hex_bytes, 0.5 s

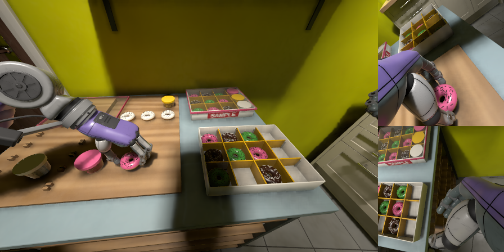R 420 138 218, -65 61 -46, -2 59 81, 39, tips 15 20 124, 21 74 125, 4 74 125, -12 75 122. L -154 281 194, 0 100 0, -100 0 -8, 50, tips 16 -14 125, 24 -78 125, 6 -80 125, -10 -42 59. Base. Camera 319, 0 65 76, 100 0 0

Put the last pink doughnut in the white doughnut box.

80080080080080080097580080080080080080080080080080080080085362166E80180381AA32800800800800800800800800800800800800800800800
